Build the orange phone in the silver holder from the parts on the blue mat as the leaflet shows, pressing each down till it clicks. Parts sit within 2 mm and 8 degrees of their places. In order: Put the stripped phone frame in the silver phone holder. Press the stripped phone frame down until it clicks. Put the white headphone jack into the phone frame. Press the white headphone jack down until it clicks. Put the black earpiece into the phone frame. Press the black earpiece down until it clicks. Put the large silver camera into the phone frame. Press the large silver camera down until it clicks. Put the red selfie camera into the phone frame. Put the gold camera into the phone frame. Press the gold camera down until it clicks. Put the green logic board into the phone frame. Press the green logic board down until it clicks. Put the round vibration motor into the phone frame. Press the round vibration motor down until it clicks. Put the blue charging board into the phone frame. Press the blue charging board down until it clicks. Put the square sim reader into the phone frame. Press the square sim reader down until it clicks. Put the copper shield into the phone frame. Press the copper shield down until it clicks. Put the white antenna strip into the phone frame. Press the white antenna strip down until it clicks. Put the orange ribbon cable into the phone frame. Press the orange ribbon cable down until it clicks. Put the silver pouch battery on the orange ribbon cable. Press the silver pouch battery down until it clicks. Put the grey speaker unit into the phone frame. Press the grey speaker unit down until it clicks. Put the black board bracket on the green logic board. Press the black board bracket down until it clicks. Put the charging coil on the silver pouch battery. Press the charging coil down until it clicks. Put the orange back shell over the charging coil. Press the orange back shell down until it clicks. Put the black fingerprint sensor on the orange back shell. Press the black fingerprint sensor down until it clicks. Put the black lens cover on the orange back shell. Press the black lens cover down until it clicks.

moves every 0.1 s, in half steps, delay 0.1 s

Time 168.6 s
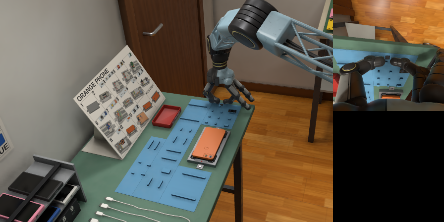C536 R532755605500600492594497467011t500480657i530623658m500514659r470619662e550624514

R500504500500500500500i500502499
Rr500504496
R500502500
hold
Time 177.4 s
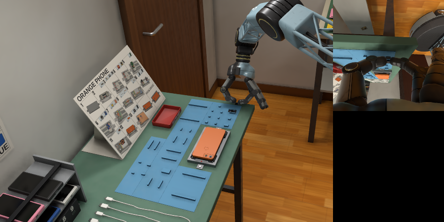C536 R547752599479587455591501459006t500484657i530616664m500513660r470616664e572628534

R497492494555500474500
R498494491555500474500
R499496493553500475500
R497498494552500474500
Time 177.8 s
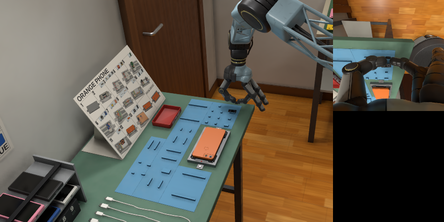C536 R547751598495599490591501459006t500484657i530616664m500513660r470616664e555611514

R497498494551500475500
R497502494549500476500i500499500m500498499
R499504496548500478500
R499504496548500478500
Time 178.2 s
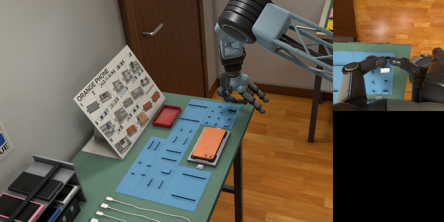C536 R547751598511596526591501459006t500484657i530616664m500513660r470616664e539609492

R499504496543500479500
R499504496538500482500
R499506499535502484500
R499506499532502484500
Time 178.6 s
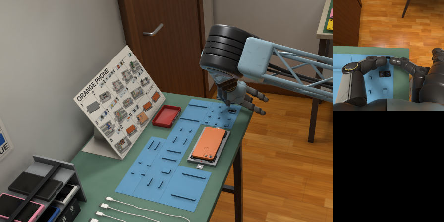C536 R547751598523582553592500460005t500484658i530615664m500513660r470616664e524623471

R497506497530500486500
R500508497527500488500
R501508499525500488500
R499508499523500490500
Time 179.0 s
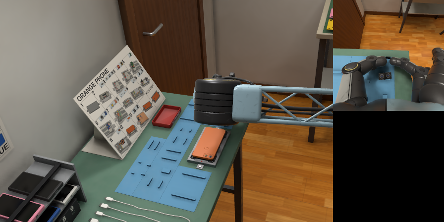C536 R547752598530567568591500459006t500484658i530615664m500513660r470616664e516648451

R499510499522500491500
R500512500522500491500
R500512500516500494500
R500508500
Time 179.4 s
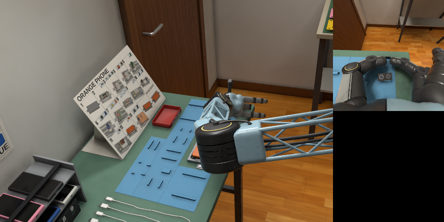C536 R547754598535553577591500459006t500484658i530615664m500513660r470616664e516673438

R501506501
hold
hold
hold
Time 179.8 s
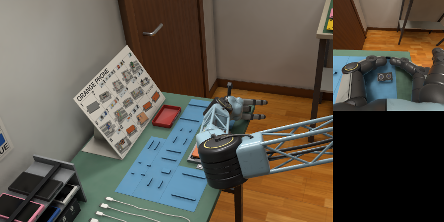C536 R547755598535550579591500459006t500484658i530615664m500513660r470616664e517679436

hold
R499500496m500499500
R499500493t500500499m500499500
R496500490t500499500m500501500
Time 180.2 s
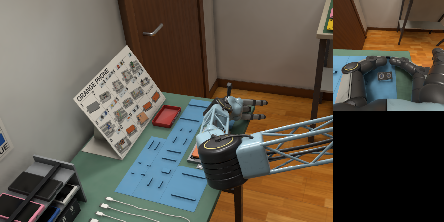C536 R546755598535550579591500459006t500484658i530615664m500513660r470616664e517679435

R496498490
R496494490t500498501m500502500
R495490491t500495500i500505497m500506500r500504497
R496486493t500495500i500507495m500507500r500506495
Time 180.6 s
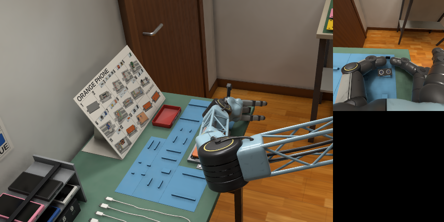C536 R545754596535550579591500459008t500483658i530615664m500514660r470616664e517679433

R497484494t500496500i500507495m500505500r500507494
R500484497490500504500i500504496r500505495
R501486501480500508500i500503497r500504497e485394549
R503486503474500510500e491384560
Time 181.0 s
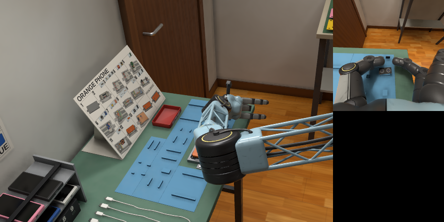C536 R545751594534554577591500459018t500478657i530623659m500520660r470623658e516672433

R503490503470500512500i500505496
R501494504467500514500i500505496e508378585
R503498506465500516500
R501500504464500514500e522410583
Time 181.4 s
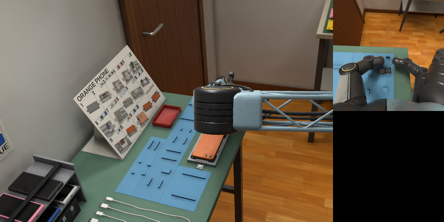C536 R545750595528573563591499459018t500478658i530623658m500520660r470624657e516647448

R501494507458500517500e528428586
R501498507451500521500e537440605
R504498510447500522500
R505498512447500522500
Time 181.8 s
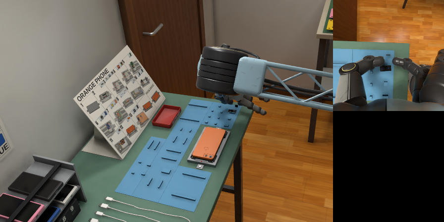C536 R545750595518591537591498460019t500478658i530625657m500520660r470624658e521631467

R504498510447500522500
R505500509451498521500
R507502507457498518500e560500600
R504500504471500513500e541508568
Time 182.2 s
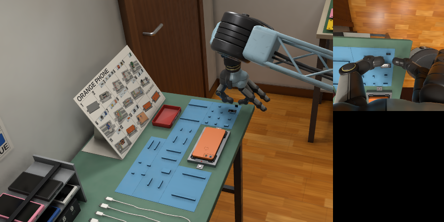C536 R546750597504600502592498461019t500478658i530625657m500520660r470624658e534622493

hold
hold
hold
hold
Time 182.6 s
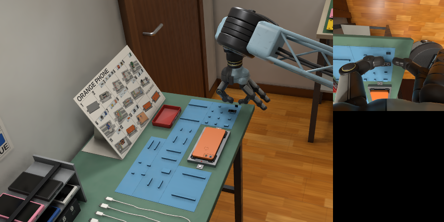C536 R546750597500600493592498461019t500478658i530625657m500520660r470624658e539623501

hold
R512502508t500502500m500498500
R523502516t500501500i500499501m500498499
R529506520t500501500i500497502m500498499r500498501
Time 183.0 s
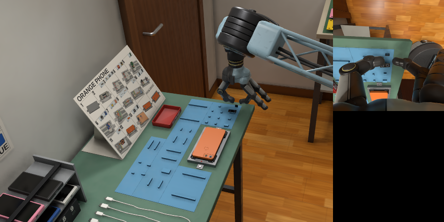C536 R548750598500600493592498461017t500478658i530625657m500519660r470624658e540623502

R526508514t500502500i500499500m500498500r500501499
R517512506t500501500i500499501m500498500r500500499
R508512503i500498502r500501499
R500510497t500502500i500502499r500504497
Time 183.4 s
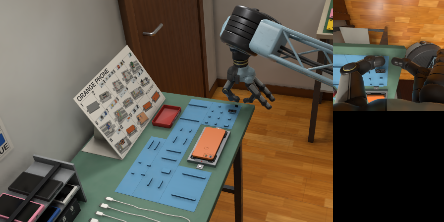C536 R552752601499600493592498461014t500480658i530624658m500517660r470621661e542624506

R498508491t500501500i500499501m500498500r500503497
R495504488i500502498m500500501r500505495
R495500488t500501500m500501500
R496500487m500501500r500502498
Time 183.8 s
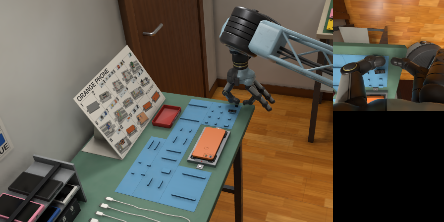C536 R551754599499600493592498461012t500481658i530623658m500516660r470623658e542625506

R496500487
R495498491
R493496493
R492492494
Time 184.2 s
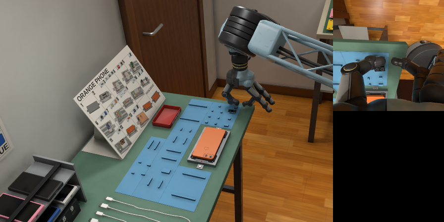C536 R551754597499600493592498461012t500481658i530624657m500516660r470624657e541624504

R487486498
R483484499
R480486499
R485492498
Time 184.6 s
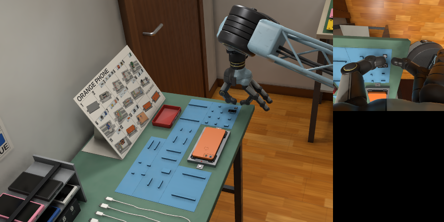C536 R548751596499600493592498461012t500481658i530624657m500516660r470624657e540622502

R492496500
R497500500
hold
hold
hold
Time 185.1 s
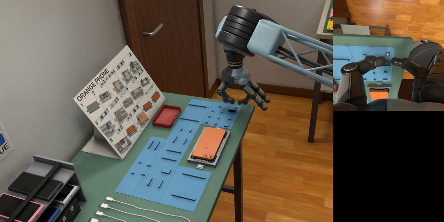C536 R546750596500600493592498461012t500481658i530624657m500516660r470624657e540622501

R500514500500502500500e496516501
R500528500500504500500
R500528500
R500514500
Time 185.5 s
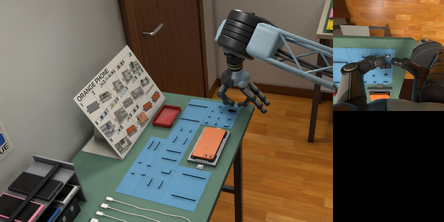C536 R546754596500600493591497459012t500481658i530624657m500516660r470624657e539625502

R501508499
R500506500
R500504500
R500502500
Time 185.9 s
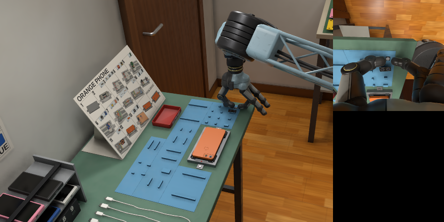C536 R546756596499600493591498459012t500481658i530624657m500516660r470624657e539626502

hold
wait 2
Rt500503500m500497500
Rt500505500m500495500
hold
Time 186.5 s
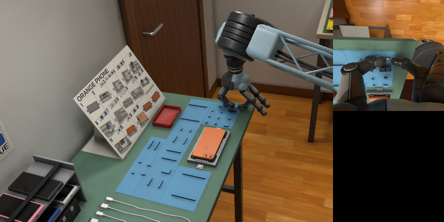C536 R546756596499600493591498459011t500482658i530624657m500516660r470624657e539627502

Rt500504500m500495500
Rt500500499m500499499
Ri500497503m500498498r500497503
R500496497i500495505r500496504
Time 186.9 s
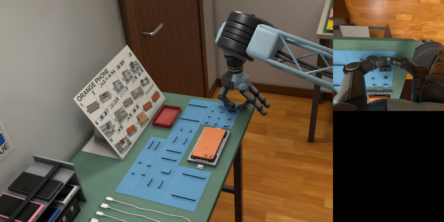C536 R546756596499600493591498459005t500485659i530624657m500513661r470624657e539626502

R499484496t500501499i500494505m500497499r500495505
R492470488i500497502r500494505
R481458471r500497502
R465456445e477460445
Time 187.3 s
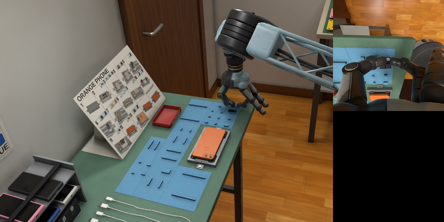C536 R545753595499600493591498459006t500484658i530616664m500513660r470620661e539624501

R452462416i500505496r500498501e468458424
R444476402e465462415
R442488399499498499500e468468415
R442494399e471474415
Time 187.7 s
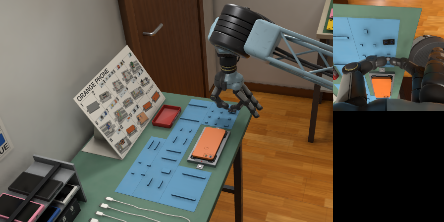C536 R536745579499600494591498459006t500484658i530616665m500513660r470617663e533614485

R443498397e475478417
R443496397e479478416
R446498397e482480416
R445500399e485482416
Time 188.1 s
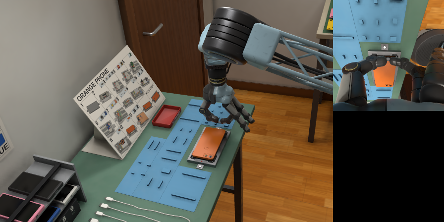C536 R523744556499600493592498460006t500484658i530617663m500513660r470616664e527608467

R445504399e488486419
R453510410e490494433
R466516434500498500500e492502450
R479518460
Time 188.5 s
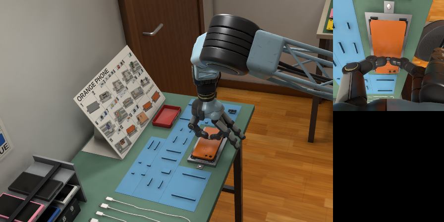C536 R513745537499600493592498460006t500484658i530617663m500513660r470616664e525605449

R491516481
R496512493
R500508497
R500504497
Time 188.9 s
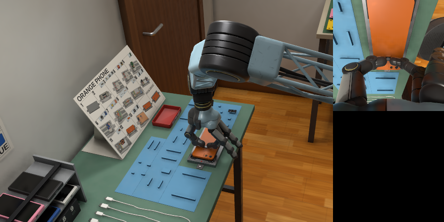C536 R509749529500600493592498461006t500484658i530617663m500513660r470616664e524607445

hold
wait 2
R501500501
R503500500499498501500
hold
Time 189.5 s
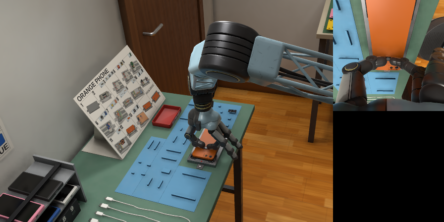C536 R509749529500600493592498461006t500484658i530617663m500513660r470616664e524607445

hold
hold
Rt500501500i500501499m500499499
Rt500500499i500501500m500499500
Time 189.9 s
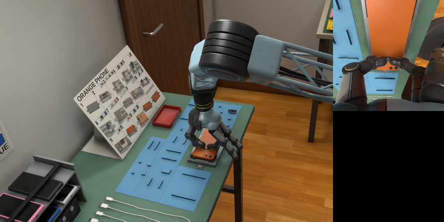C536 R509749529499600493592498462006t500484658i530617663m500513660r470616664e524606446

Rt500499500m500501500
Ri500501499
Rt500498500m500502500
Ri500503498m500503500r500503498
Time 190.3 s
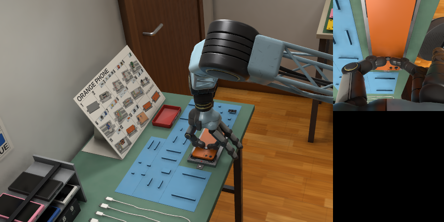C536 R509749529499600493592498462007t500483658i530617663m500513660r470616664e524606446

R500498500500500497500t500499500i500505496r500506496
R500492500499500496500i500505496r500507495
R509492495499500496500i500504496r500505496
R525496488497500494500
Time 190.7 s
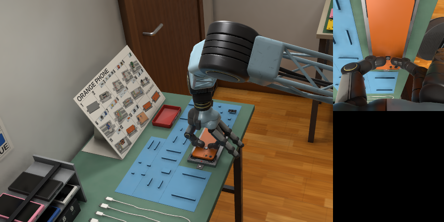C536 R509748529501600492592496462011t500482658i530622659m500516660r470623659e524607445

R525504488i500502498r500501499
R512510495i500505496r500501499
R504512499499500499500i500503497
Ri500503497r500502498
